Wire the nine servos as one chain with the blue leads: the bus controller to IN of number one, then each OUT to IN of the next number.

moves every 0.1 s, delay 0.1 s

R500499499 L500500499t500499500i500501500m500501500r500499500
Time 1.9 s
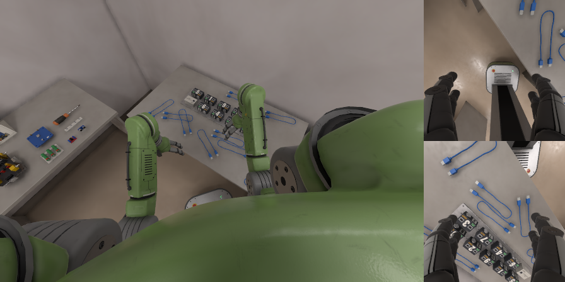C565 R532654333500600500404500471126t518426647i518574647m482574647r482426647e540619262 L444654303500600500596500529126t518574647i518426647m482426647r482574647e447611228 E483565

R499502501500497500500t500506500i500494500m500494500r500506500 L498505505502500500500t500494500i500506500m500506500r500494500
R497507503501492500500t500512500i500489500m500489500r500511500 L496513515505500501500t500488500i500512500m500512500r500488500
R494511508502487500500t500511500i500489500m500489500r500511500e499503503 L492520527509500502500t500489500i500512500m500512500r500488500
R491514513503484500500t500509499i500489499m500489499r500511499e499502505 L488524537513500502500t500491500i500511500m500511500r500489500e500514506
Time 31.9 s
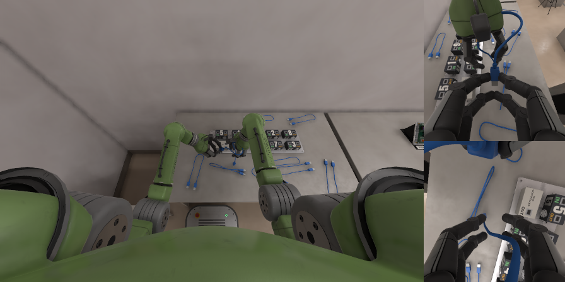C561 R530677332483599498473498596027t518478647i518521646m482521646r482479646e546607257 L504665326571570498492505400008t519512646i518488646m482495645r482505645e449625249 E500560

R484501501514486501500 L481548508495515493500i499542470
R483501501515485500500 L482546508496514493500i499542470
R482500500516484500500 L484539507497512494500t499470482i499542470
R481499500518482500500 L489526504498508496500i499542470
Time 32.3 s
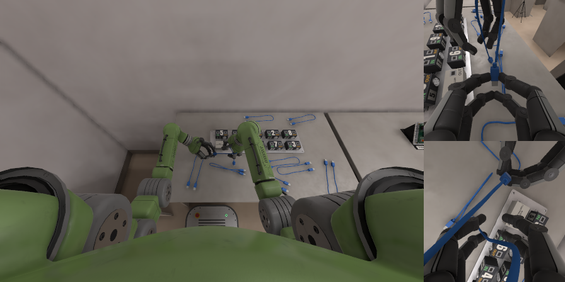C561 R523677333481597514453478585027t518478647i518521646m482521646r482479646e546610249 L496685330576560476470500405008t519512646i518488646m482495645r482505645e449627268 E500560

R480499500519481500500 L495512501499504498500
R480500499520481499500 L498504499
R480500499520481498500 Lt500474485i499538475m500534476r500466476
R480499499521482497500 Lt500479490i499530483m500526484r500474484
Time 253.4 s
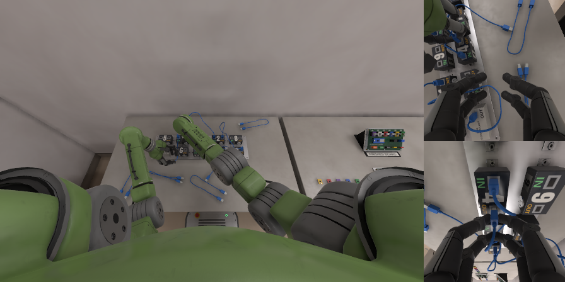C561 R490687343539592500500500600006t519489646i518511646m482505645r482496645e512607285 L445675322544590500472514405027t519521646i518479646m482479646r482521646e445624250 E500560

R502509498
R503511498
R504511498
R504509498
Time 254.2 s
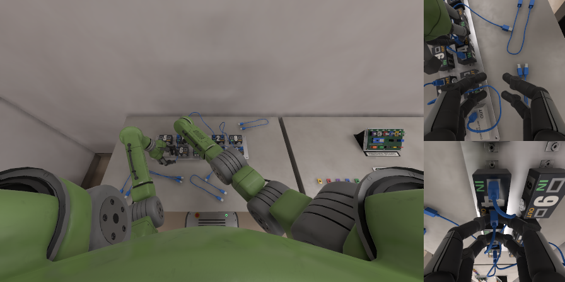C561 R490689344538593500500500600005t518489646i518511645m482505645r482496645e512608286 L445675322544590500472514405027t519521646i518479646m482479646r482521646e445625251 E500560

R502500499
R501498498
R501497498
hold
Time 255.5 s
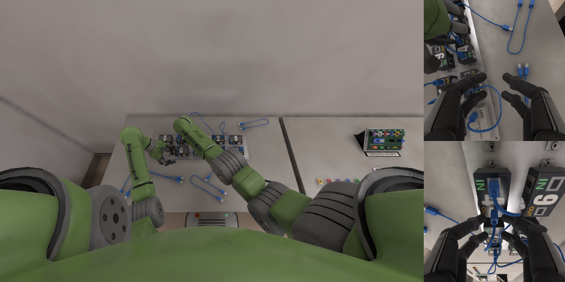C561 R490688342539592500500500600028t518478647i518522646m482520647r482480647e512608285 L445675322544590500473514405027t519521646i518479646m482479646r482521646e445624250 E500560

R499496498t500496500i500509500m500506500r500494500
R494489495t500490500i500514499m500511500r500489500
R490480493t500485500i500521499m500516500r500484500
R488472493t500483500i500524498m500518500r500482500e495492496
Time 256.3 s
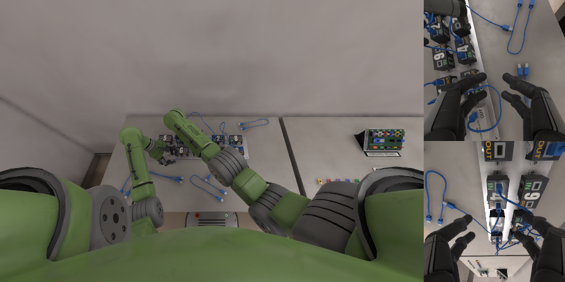C561 R483672340538592500500500600089t518453647i518558644m482546647r482454647e510602283 L445675322544590500473514405027t519521646i518479646m482479646r482521646e445624250 E500560

R495467500i500502500
R496475499i500491503
R498484499i500488503
R500493499i500489502
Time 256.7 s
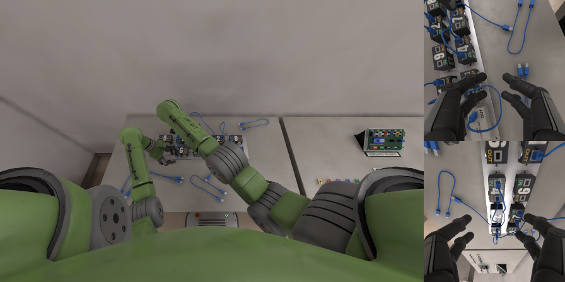C561 R481659340538592500500500600088t518452647i518557645m482548647r482452647e509595283 L445675322544590500472514405027t519521646i518479646m482479646r482521646e445624250 E500560

hold
hold
R502498498498495500500i500497501m500498500r500502500 L497499500502504501500
R503496496496490501500t500506500i500492501m500492500r500507500 L491499501504510502500
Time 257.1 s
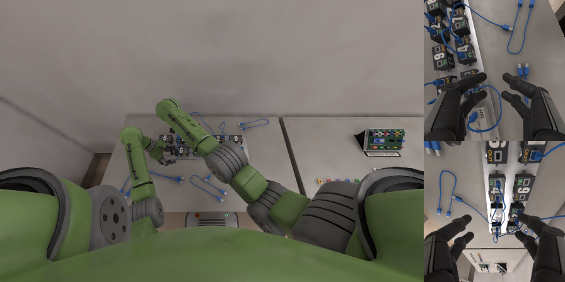C561 R481658340539592499499501600080t518452647i518549646m482548647r482452647e509594283 L445675322544590500472514405027t519521646i518479646m482479646r482521646e445624250 E500560

R504495494494483502500t500510500i500488500m500488500r500511500 L484498503506517502500
R505494492491477502500t500510500i500489500m500488500r500511500 L479497504508523503500
R505494491490475503500t500509500i500488500m500488500r500512500 L476497504508526503500
R505495490490475503500t500511500i500488500m500488500r500512500 L476497504508527503500
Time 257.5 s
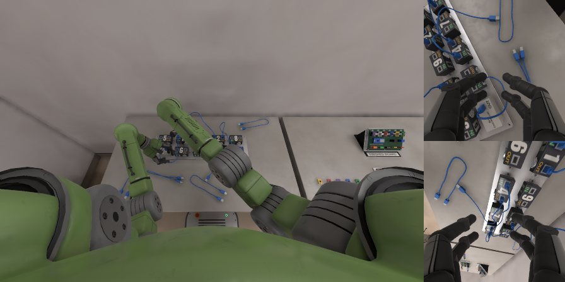C561 R482656337536593500471511595059t518462647i518537647m482536647r482463647e511595280 L437675323541591497446522419027t519521646i518478646m482479646r482521646e443624254 E500560

R505497490490475502500t500512500i500488500m500488500r500513500 L476497504508527503500
R504499489491474502500t500512500i500493500m500494500r500506500e507516493 L477497503508527502500e490490514
R504501488491474502500t500506500i500494500m500494500r500506500e507515492 L477497502507527502500e490485514
R504503488491474502500t500503499i500495499m500495499r500505499 L477496502507527502500
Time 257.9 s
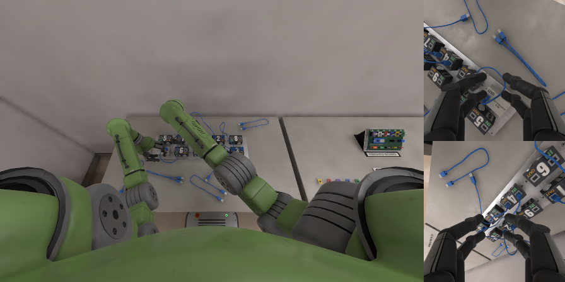C561 R483656333532595500437521574033t518476647i518525647m482525647r482475647e515600276 L426675325537593492418528450027t519521646i518478646m482479646r482521646e439623260 E500560

R504503488491475503500t500509497i500485496m500485496r500515496 L478497502507527501500
R503504488492474503500t500503499i500496499m500497499r500504499 L478497502507527501500
R503504488492474502500t500500501i500502501m500502501r500498501 L478497501506527501500
R503504487492474502500i500506502r500494502 L478497500505527501500
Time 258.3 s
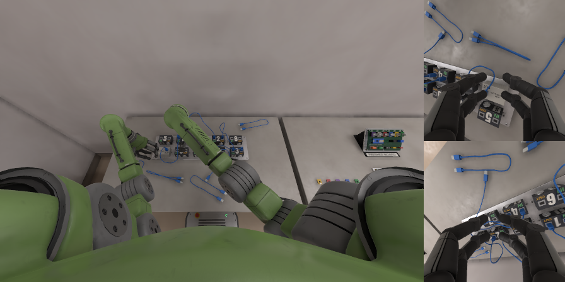C561 R484658328528596500412525541018t518482645i518516645m482516645r482484645e519605272 L416674326532594488405531490027t519521646i518478646m482479646r482521646e434621266 E500560

R503504487493474503500m500504501e507504491 L478497500505527500500
R502505487493474503500e507505491 L479497500505527500500
R502505487493475502500 L479497499505526499500e491470509
R502505487494475502500 L479497499504526499500e491468509
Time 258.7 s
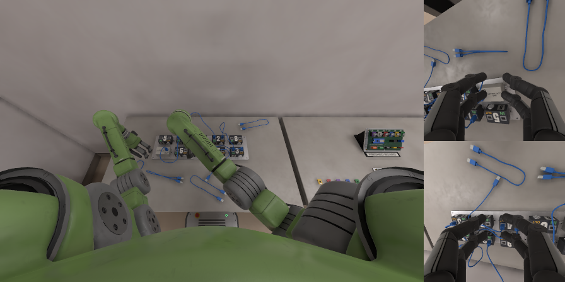C561 R485660323524597500403524501026t518479647i518521647m482521647r482479647e522607267 L406673327527595482410531530027t519521646i518478646m482479646r482521646e430620271 E500560

R502506486494475503500 L477497499505527499500e490485509
R503509485494474502500 L479499498504527498500e490497509
R502507487494473502500e507508491 L479496499504525499500e491495508
R501509487494473502500e507508492 L482497498503522499500e492495507
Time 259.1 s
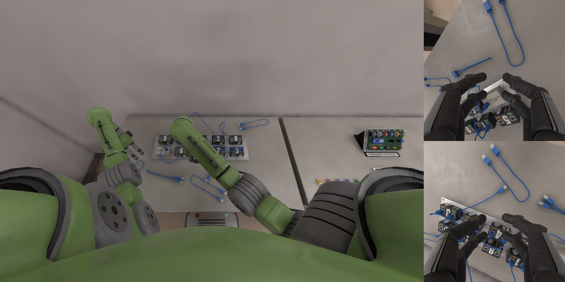C561 R485663318521598501410519462026t518479647i518521647m482521647r482479647e526612263 L395672326522595478430531564027t519521646i518478646m482479646r482521646e426611276 E500560

R501510487495473503500e507510492 L488498498502515499500e494496505
R502512487495473503500 L495499498501507500500
R502512488495473503500
R502512489495473503500 L501499499500501500500
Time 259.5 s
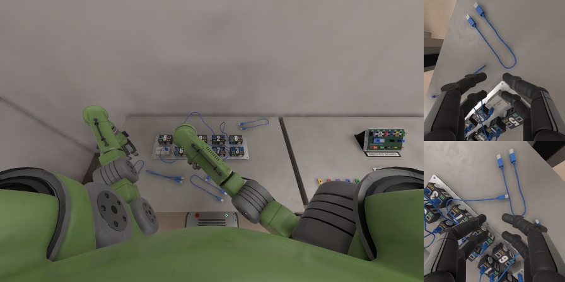C561 R485667312516599500432512427026t518479647i518521647m482521647r482479647e529615259 L391671326519595477444530577027t519521646i518478646m482479646r482521646e423609277 E500560

R501512489496473503500
R501513489496473503500
R502513489497472502500
R503512489497472503500
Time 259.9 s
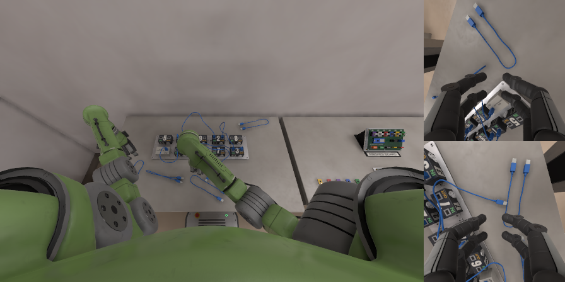C561 R485672309513599500462505408026t518479647i518521647m482521647r482479647e532621255 L391671326520595476444531577027t519521646i518478646m482479646r482521646e423609278 E500560

R503512489497472503500
R503513489497473503500
R504513489498473503500
R504513490498472503500
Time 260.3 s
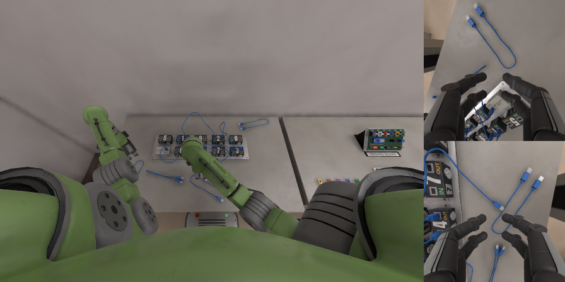C561 R486678304509600500503500400026t518479647i518521647m482521647r482479647e536626252 L391671326520595476444531577027t519521646i518478646m482479646r482521646e423609278 E500560

R504513490498472503500
R505513490499472503500
R506513491499473503500
R506513492499472502500
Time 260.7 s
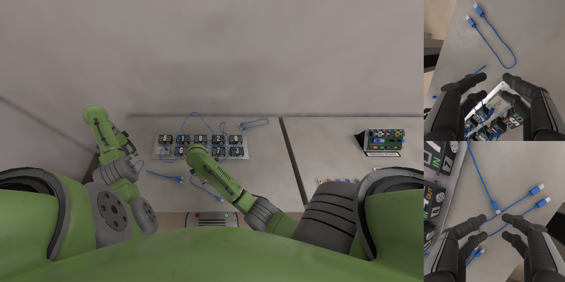C561 R487685300504600500548498412026t518479647i518521647m482521647r482479647e540630247 L391671326520595476444531577027t519521646i518478646m482479646r482521646e423609278 E500560

R505514492499472503500
R505515493500474503500
R504516495500483502500
R502516497500493501500
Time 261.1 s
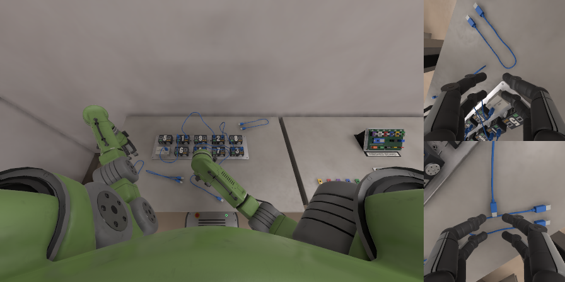C561 R489690297501600500576499435026t518479647i518521647m482521647r482479647e544633244 L391671326520595476444531577027t519521646i518478646m482479646r482521646e423609278 E500560

R501511499
R501506499
hold
hold
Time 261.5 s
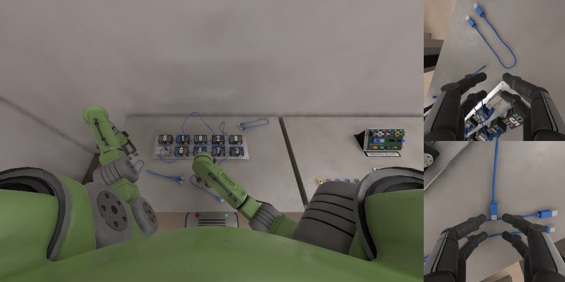C561 R489696297500600500580500440026t518479647i518521647m482521647r482479647e545634243 L391671326520595476444531577027t519521646i518478646m482479646r482521646e423609278 E500560

R501500499
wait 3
R501505499500499500500
R501511500
R501514500
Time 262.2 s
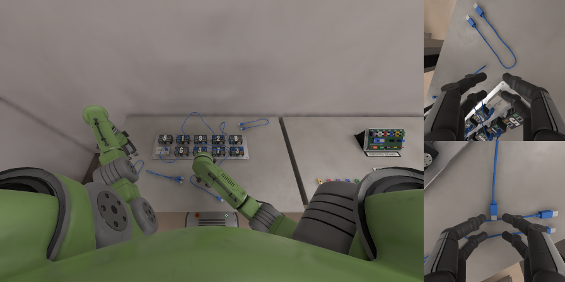C561 R489697297500600500580500440026t518479647i518521647m482521647r482479647e545635243 L391671326520595476444531577027t519521646i518478646m482479646r482521646e423609278 E500560

R501513500
R501511499
R501507499
hold
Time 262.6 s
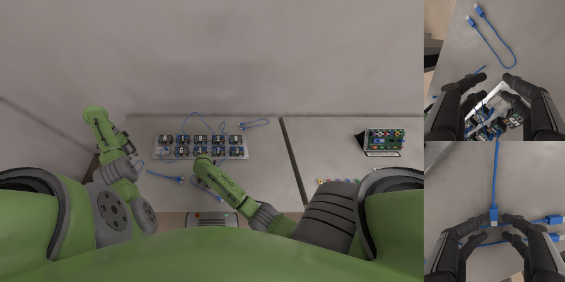C561 R489702297500600500580500440026t518479647i518521647m482521647r482479647e545636243 L391671326520595476444531577027t519521646i518478646m482479646r482521646e423609278 E500560

hold
hold
Rt500503500i500497500m500497500r500503500
Rt500506500i500495500m500495500r500505500
Ri500495500
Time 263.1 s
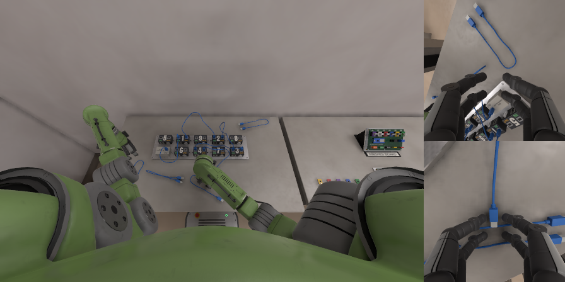C561 R489703297500600500580500440024t518480647i518520647m482520647r482480647e545636243 L391671326520595476444531577027t519521646i518478646m482479646r482521646e423609278 E500560

Rt500506500i500495500m500495500r500505500
Rt500506500i500495500m500495500r500505500
Rt500506500i500495500m500495500r500505500
Rt500501500i500499500m500495500r500505500
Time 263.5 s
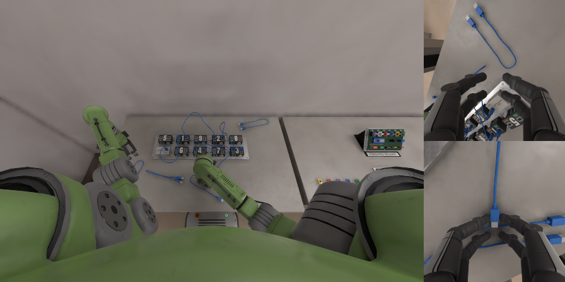C561 R489703297500600500580500440012t518487647i518516647m482514647r482486647e545636243 L391671326520595476444531577027t519521646i518478646m482479646r482521646e423609278 E500560

Rm500495500r500505500
Rm500495500r500505500
Rm500495500r500505500
Rm500495500r500505500
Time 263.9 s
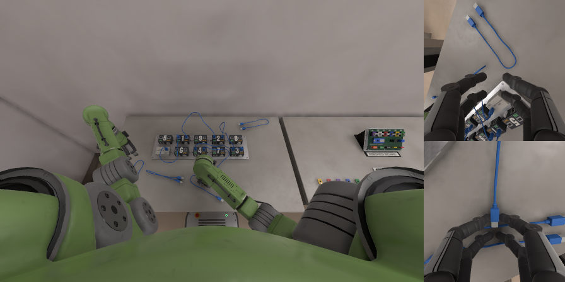C561 R489703297500600500580500440012t518487647i518515647m482509647r482491647e545636243 L391671326520595476444531577027t519521646i518478646m482479646r482521646e423609278 E500560

Rt500513494i500482492m500485492r500515492
Rt500524487i500467481m500470480r500530480
Rt500532480i500456470m500461468r500540468
Rm500462470r500538470
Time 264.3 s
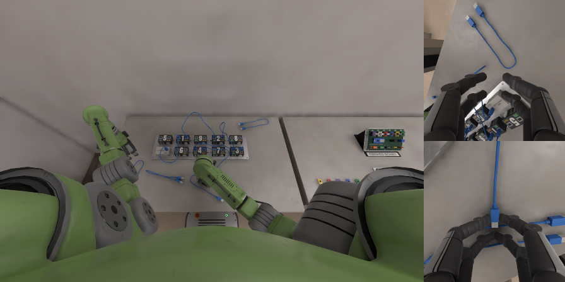C561 R489703297500600500580500440008t518489646i518514646m482505645r482495645e545636243 L391671326520595476444531577027t519521646i518478646m482479646r482521646e423609278 E500560

Ri500458471
Rm500463471
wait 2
R501488499501500500500
R500478499504501499500
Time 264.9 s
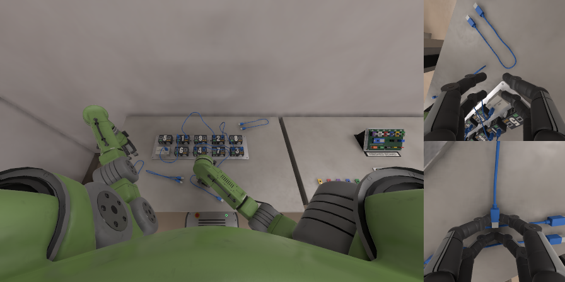C561 R489703297500600500580500440008t518490646i518514646m482504645r482495645e545636243 L391671326520595476444531577027t519521646i518478646m482479646r482521646e423609278 E500560

R496477499509503497500
R491480500514504495500
R481485503520502494500
R472490505525501495500
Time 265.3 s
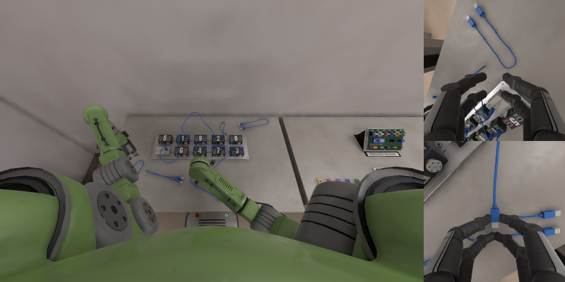C561 R487694297505599513578504438008t518490646i518514646m482504645r482495645e545635242 L390671326520595476444531577027t519521646i518478646m482479646r482521646e423609278 E500560

R468494506528498496500
R468496507528494498500
R469498506527490500500
R471499506526487501500
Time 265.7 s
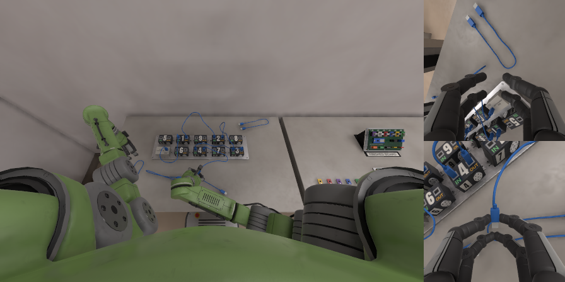C561 R474691302510586550581522446008t518490646i518514646m482504645r482495645e541636243 L391671326520595476444531577027t519521646i518478646m482479646r482521646e423609278 E500560

R473499507524484501500
R474499507522481501500 L504499499
R476500508520479501500 L515500499
R477500508518478501500 L528501499
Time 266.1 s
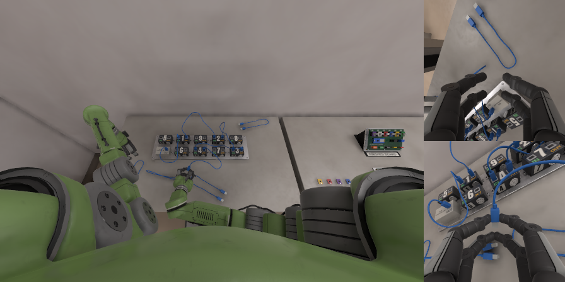C561 R461689306495563577590537476008t518490646i518514646m482504645r482495645e539638243 L391671326519595476444531577027t519521646i518478646m482479646r482521646e423609278 E500560

R482500507515480501500 L541502499
R486499505511482501500 L551503499
R488499505509483500500 L555504499
R489500506508483499500 L555504499
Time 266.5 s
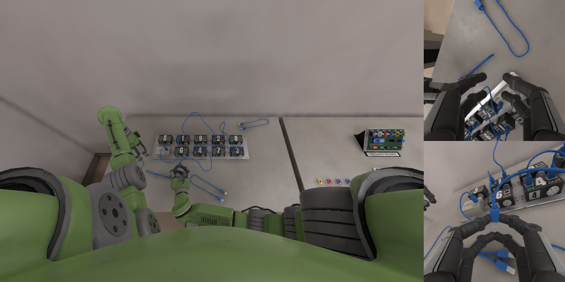C561 R451688309471545584591539511008t518490646i518514646m482504645r482495645e542639242 L407673326519595477444530577027t519521646i518478646m482479646r482521646e432610273 E500560

R489500506507483499500 L555504499
R489499506506483499500 L555504499
R491499505505486498500 L554504500
R495499504504490499500 L553504499
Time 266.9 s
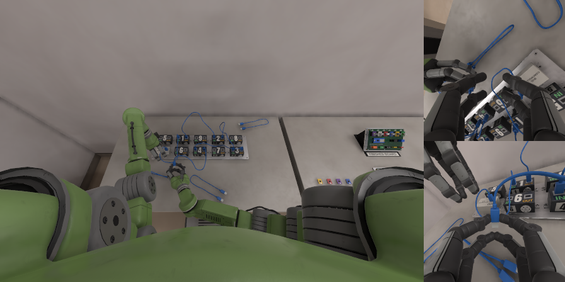C561 R444688312451537579586535537008t518490646i518514646m482504645r482495645e545640242 L431674326519595476444530577027t519521646i518478646m482479646r482521646e441611267 E500560

R499499502502495500500 L543503499
R501499500501498500500 L531502499
L518501500
hold
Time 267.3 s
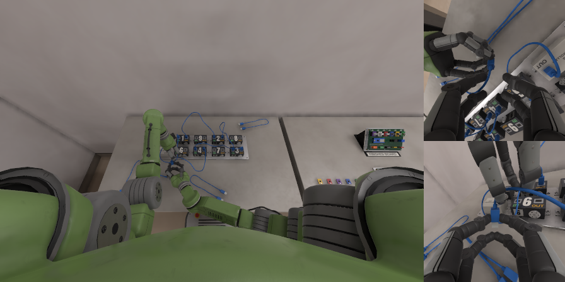C561 R442687313444535576583533546008t518490646i518514646m482504645r482495645e546640241 L449676326519595476444530577027t519521646i518479646m482479646r482521646e446611264 E500560

L501500499500500500500
L500499499
hold
hold
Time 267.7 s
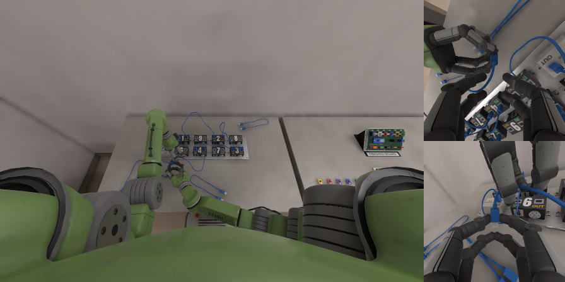C561 R442688313444535576583533546008t518490646i518514646m482504645r482495645e546640241 L451676326519595476444530577027t519521646i518479646m482479646r482521646e446611264 E500560

Rt500529482
hold
R500500499
hold
hold
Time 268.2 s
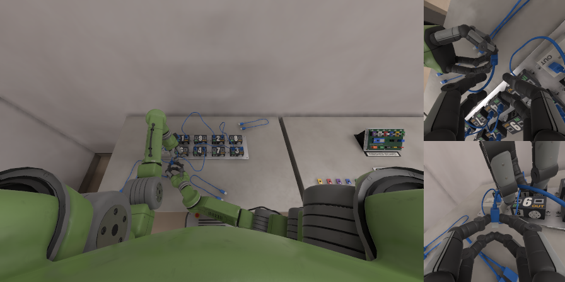C561 R442688313444535576583533546008t518490646i518514646m482504645r482495645e546640241 L451676326519595476444530577027t519521646i518479646m482479646r482521646e446611264 E500560

hold
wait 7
L497503494
L494506490501500500500
L493508488
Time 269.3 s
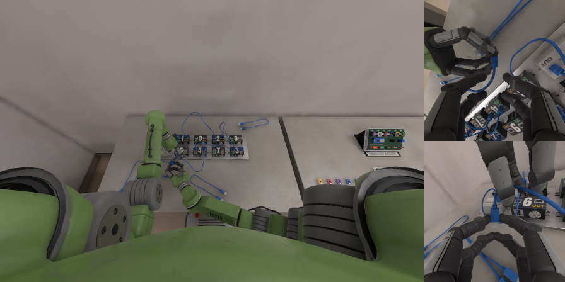C561 R442688313444535576583533546008t518490646i518514646m482504645r482495645e546640241 L449677324519595476444530577027t519521646i518479646m482479646r482521646e446612263 E500560

L492508489
L493507491
L495505493500500501500
hold
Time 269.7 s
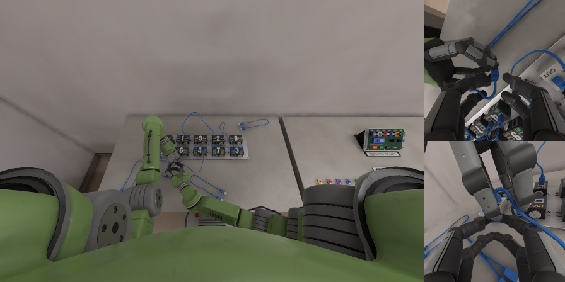C561 R442688313444535576583533546008t518490646i518514646m482504645r482495645e546640242 L446681321519595477444530577027t519521646i518479646m482479646r482521646e446614260 E500560

L500500498
hold
Lt500496500i500504500m500504500r500496500
hold
Lt500496500i500504500m500504500
Lt500496500i500504500m500505500r500496500
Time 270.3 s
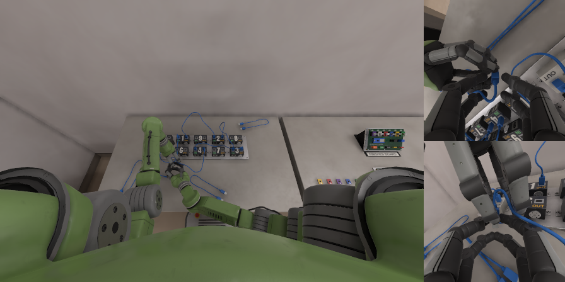C561 R442688313444535576583533546008t518490646i518514646m482504645r482495645e546640241 L446681320518596477444529577022t519518646i518481646m482480647r482519646e446614259 E500560

Lt500496500i500504500m500505500r500496500
Lt500496500i500504500m500505500r500496500
Lt500496500i500504500m500505500r500496500
Lt500501500i500504500m500506499r500496500
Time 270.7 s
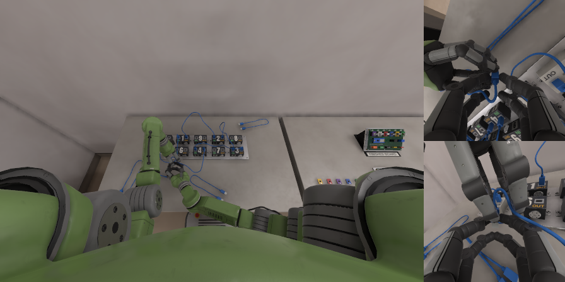C561 R442688313444535576583533546008t518490646i518514646m482504645r482495645e546640241 L446681320518596477444529577013t519514646i518485646m482485647r482514646e446614259 E500560

Li500504500m500506499r500496500
Li500499500m500506500r500496501
Li500499500m500505500r500496500
Lm500505500r500495500
